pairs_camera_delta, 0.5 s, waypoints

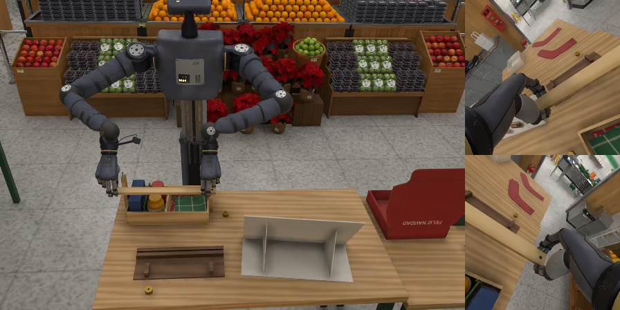R -446 133 1538, -3 83 56, 4 56 -83, 27, tips 15 24 124, 24 66 126, 6 67 125, -10 43 56, -22 42 51. L -101 133 1556, -2 83 56, -4 -56 83, 27, tips 14 -27 124, 23 -68 125, 6 -68 125, -10 -43 56, -22 -42 51. Base. Camera 1231, 2 -83 -56

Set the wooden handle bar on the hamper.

R: position x=+0 y=-2 z=+1 rotation rx=-0.1 ry=+0.0 rz=-0.1 grip=-15 thumb thumb_x=+2 thumb_y=+20 thumb_z=-5 index index_x=-1 index_y=-11 index_z=-3 middle middle_x=+0 middle_y=-8 middle_z=-3 ring ring_x=+0 ring_y=+0 ring_z=+0 little little_x=+1 little_y=-1 little_z=+0 | L: position x=-1 y=-2 z=+0 rotation rx=-0.2 ry=+0.0 rz=-0.1 grip=-15 thumb thumb_x=+2 thumb_y=-23 thumb_z=-7 index index_x=+0 index_y=+10 index_z=-3 middle middle_x=+0 middle_y=+10 middle_z=-3 ring ring_x=+0 ring_y=+0 ring_z=+0 little little_x=+0 little_y=+0 little_z=+0 | base forward=-30 left=+0 turn_left=-0.5
